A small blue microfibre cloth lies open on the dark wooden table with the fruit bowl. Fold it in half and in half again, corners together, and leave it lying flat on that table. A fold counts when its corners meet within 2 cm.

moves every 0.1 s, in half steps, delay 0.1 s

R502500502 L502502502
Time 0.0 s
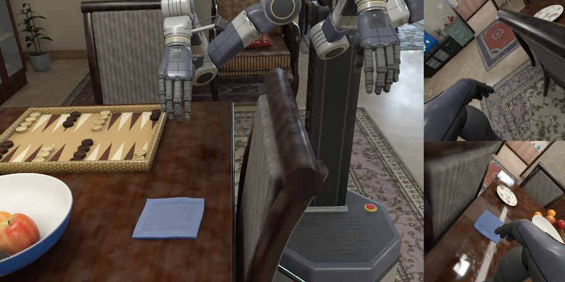C528 R478600482500600500496500400096t515488623i521606624m504606625r487607622l472604602e484603562 L577583470500600500504500600096t515512623i521394624m504394625r487393622l472396602e578585553

R502496502 L502496502
R502482502e496478499 L502482502e498476498
R500466502e498460498 L502466502e498460498
R500454502e495450497 L503454504e497450496
R503452504e493450495 L503452504e497448496
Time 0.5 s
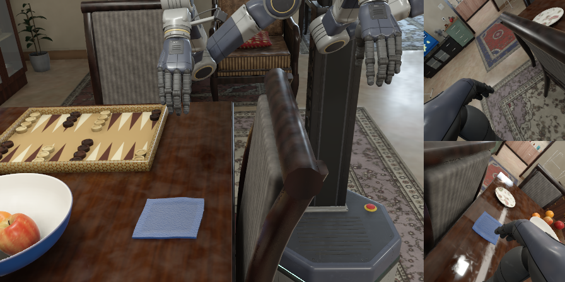C528 R478594482500600500496500400096t515488623i521606624m504606625r487607622l472604602e483599562 L578577470500600500504500600096t515512623i521394624m504394625r487393622l472396602e578580552

R502454502e493452497 L500456502e497450496
R502460502e495454497 L500462502e498454498
R502466502e498458498 L502466502e500458498
R502478502e505466503 L502478502e502466502
R502492502e502482502
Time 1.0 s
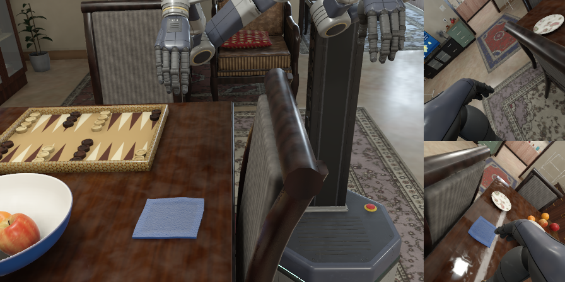C528 R478583482500600500496500400096t515488623i521606624m504606625r487607622l472604602e483587562 L577566470500600500504500600096t515512623i521394624m504394625r487393622l472396602e578568552

hold
hold
L502498502
hold
hold
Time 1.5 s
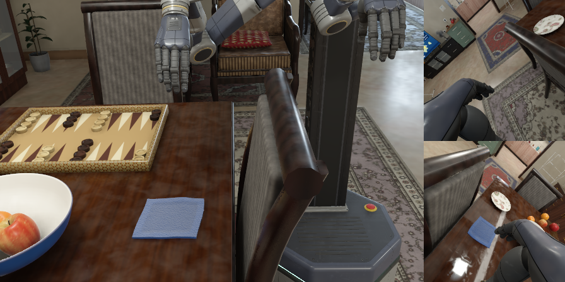C528 R478583482500600500496500400096t515488623i521606624m504606625r487607622l472604602e484586562 L577566470500600500504500600096t515512623i521394624m504394625r487393622l472396602e578567553

Ri501500500r500495501
Rm501500500r500472499l501485506
Ri502500500m502500500r501440477l505454502
Rr502442452l507437477
Rr505467448l506453454
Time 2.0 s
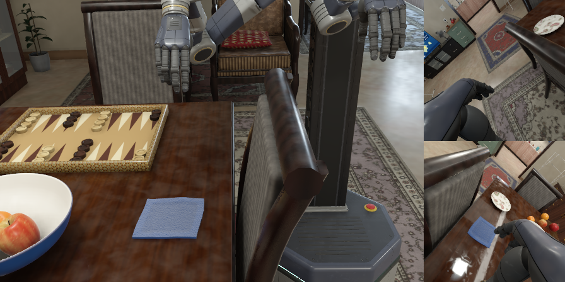C528 R478582482500600500496500400096t515488623i523605624m506606625r488547599l474557603e484586562 L578566470500600500504500600096t515512623i521394624m504394625r487393622l472396602e578567553

Rr502492471l504482458
Rr500500489
Rl501500496
R501500496t500506501i500490501m500493500r500500497l501500497
R498502482t500512501i500485501m500488500r500500498
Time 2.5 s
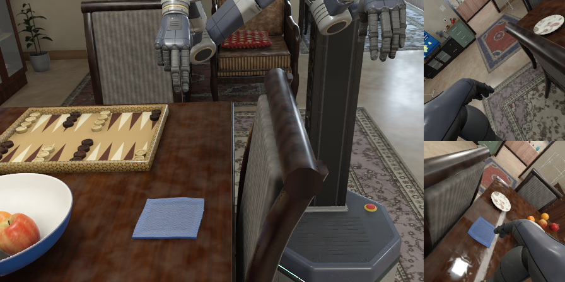C528 R478582482500600500496500400096t515488623i523605624m506606625r490540568l479538562e484585562 L578565470500600500504500600096t515512623i521394624m504394625r487393622l472396602e578567553

R496506462t500512501i501487500m500488500l500501498
R494508438500502500500t500513500i501489500m500488500
R490512418t500512500i500488500m500488500
R489518406498504502500t500513500i500487500m501488500
R489524404498504502500t500513500i500488500m501488500e492474438
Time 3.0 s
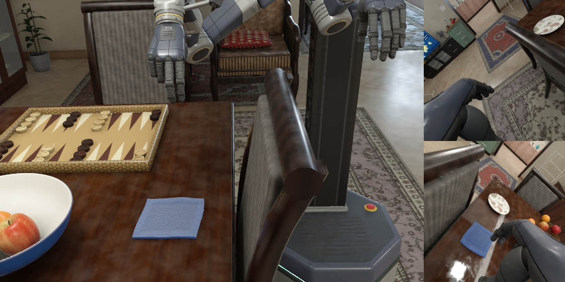C528 R476585465501600501495501400062t515508624i524582625m506586625r490540566l479539560e481582553 L578566470500600500504500600096t515512623i521394624m504394625r487393622l472396602e578567553

R487530405498504500500t500511500i500488500m500488500e496474440
R487534407t500510500i500490500m500488500e502478438
R488542411498502502500t500509500i500495500m500490500
R489550415498504502500t500504500i500497500m500495500
R490558418t500503500m500497500
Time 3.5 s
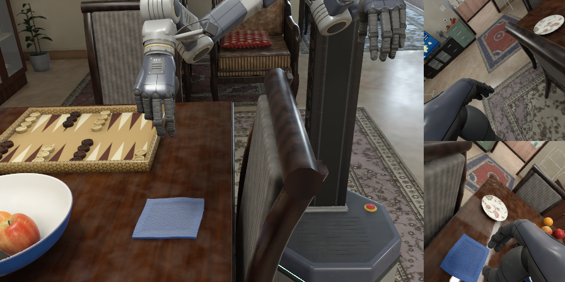C528 R472595439500600501492501400029t515524624i524568625m507569625r490540566l479539560e481577536 L578566470500600500504500600096t515512623i521394624m504394625r487393622l472396602e578567553

R491566426498502500500t500501500
R491576436498502500500t500506499i500496499m500496499r500500499l500500499
R492584453t500501500i500499500m500499500r499500500l501500500
R496584472t500501500r500500501l501500500e518510480
R500578488i500502500r500500501l500500501e514512491
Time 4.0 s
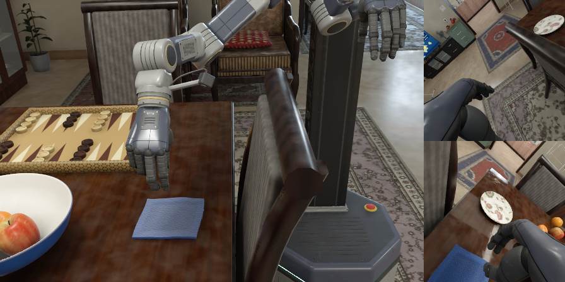C528 R469615421501600501490501400023t515527624i524565625m506565625r490540566l479539559e488577522 L578566470500600500504500600096t515512623i521394624m504394625r487393622l472396602e578567553

R500568498i500501500
R502560502
R500550502
R502536502
R502516502
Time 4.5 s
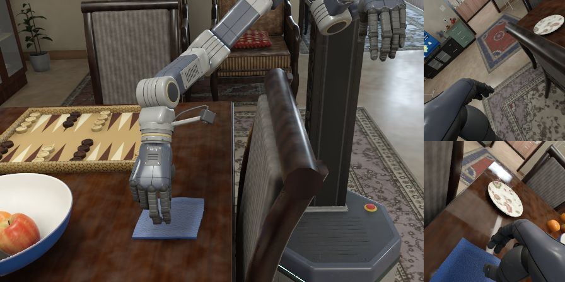C528 R468632420500600500490500400024t515527624i524566625m506566625r490540566l479539560e492581521 L578565470500600500504500600096t515512623i521394624m504394625r487393622l472396602e578567553

hold
hold
hold
hold
hold
